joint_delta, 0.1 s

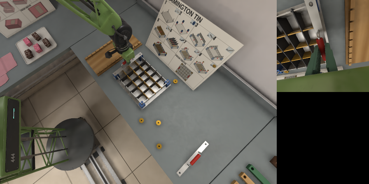R joints -19 47 108 0 25 -3, 793 257 932, 1 0 -100, -39 92 0, 14. Torso joints 755. Base. Camera 781 -144 1556, 3 32 -95, 95 -30 -7

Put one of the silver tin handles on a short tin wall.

R500502500500498500493 B500500500
